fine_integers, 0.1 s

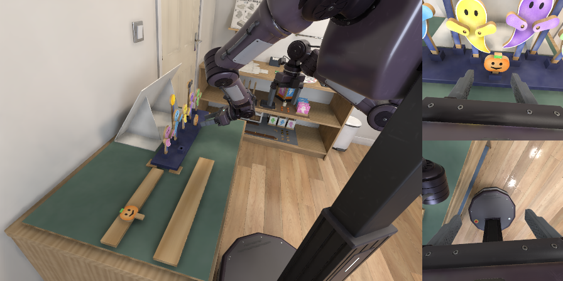R 374 -37 1039, 0 0 -100, 0 -100 0, 110. L 534 236 880, 47 74 -48, 84 -54 -1, 64. Base. Camera -296 553 1383, 75 -33 -57, -33 -94 11
37404,-3736,103889,31411,1,-32,11000,53381,23645,88044,-20673,-11167,-12135,6368,0,0,0

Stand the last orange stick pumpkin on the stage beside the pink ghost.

37430,-3711,103879,31407,0,-17,11000,50482,24169,88750,-21480,-11605,-11233,6368,6,13,-3
